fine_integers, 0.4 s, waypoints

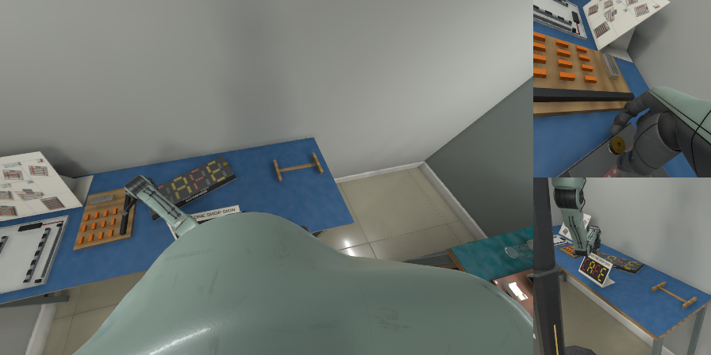R 589 455 54, 0 1 -100, 72 70 1, 9, tips 4 37 149, 36 76 150, 8 54 83, -13 51 75. Base. Camera 95 -18 863, 50 -14 -86, -26 -96 0
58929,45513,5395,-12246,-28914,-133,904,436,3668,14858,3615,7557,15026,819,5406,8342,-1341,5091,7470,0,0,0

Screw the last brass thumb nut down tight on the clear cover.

58940,45518,5405,-12251,-28914,-136,0,961,5014,14710,3235,6189,14761,818,5402,8310,-1337,5089,7392,2,1,1
